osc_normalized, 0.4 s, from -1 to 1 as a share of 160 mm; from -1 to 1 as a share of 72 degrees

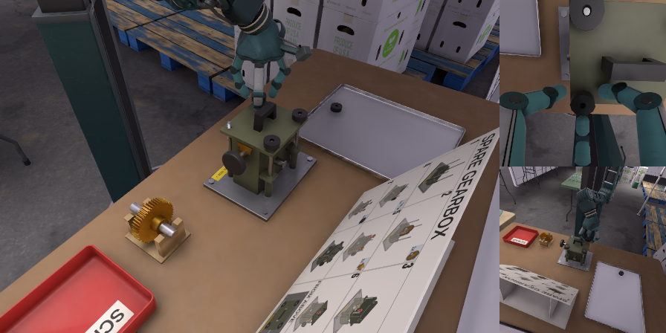R 263 -287 166, 0 0 -100, -96 -27 0, 48, tips 0 -32 152, 28 16 152, -28 16 152. Base. Camera 120 -893 571, 14 69 -70, 98 -19 1

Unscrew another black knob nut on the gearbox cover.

[0.001, 0.005, -0.006, -0.001, 0.003, -0.560, 0.35, 0.000, 0.000, 0.000, 0.000, 0.000, 0.000, 0.000, 0.000, 0.000, 0.000, 0.000, 0.000]
